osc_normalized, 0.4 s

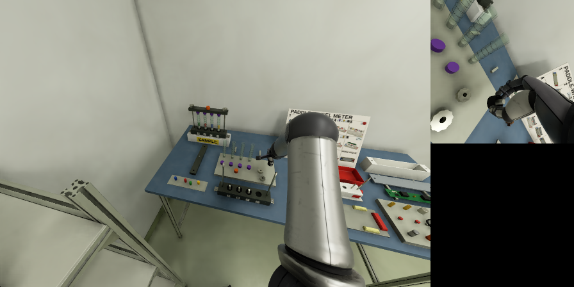R 485 -518 946, -9 -15 -98, 84 -54 0, 20, tips 13 23 104, 19 55 105, 5 56 105, -9 35 48. Base. Head -24 40. Camera 128 -38 1508, 70 -31 -64, -41 -91 0

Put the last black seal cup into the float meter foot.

[-0.277, 0.403, 0.222, 0.005, 0.009, -0.052, 0.88, 0.000, 0.000, 0.000, 0.000, 0.000, 0.000, 0.000, 0.000, 0.000, 0.000, 0.006, -0.008, 0.000, 0.000, 0.000, 0.000, 0.000]
